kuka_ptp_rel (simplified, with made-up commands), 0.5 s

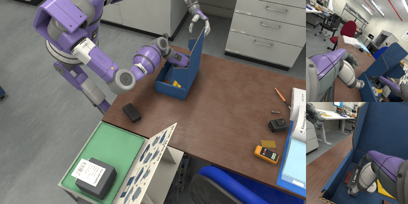R joints 77 7 -88 96 11 -73 97, 453 161 778, 2 31 -95, 100 3 2, 53, tips 15 -1 124, 15 89 123, 6 45 65, -10 42 58. L joints -35 114 2 89 53 53 102, 461 324 892, 3 -91 -42, -100 -4 1, 52, tips 15 -14 124, 21 -81 126, 4 -80 125, -12 -81 122. Torso joints 410. Base. Camera 768 -765 1771, -29 52 -80, 90 44 -4

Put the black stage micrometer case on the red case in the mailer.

R: PTP_REL {A1 -0.91, A2 0.02, A3 -0.29, A4 -1.24, A5 -0.96, A6 1.34, A7 0.10}
R: GRIP(38.1)
R: SET_thumb({thumb_x 0.9, thumb_y -5.9, thumb_z -0.3})
R: SET_index({index_x -0.5, index_y 4.4, index_z 0.0})
L: GRIP(51.7)
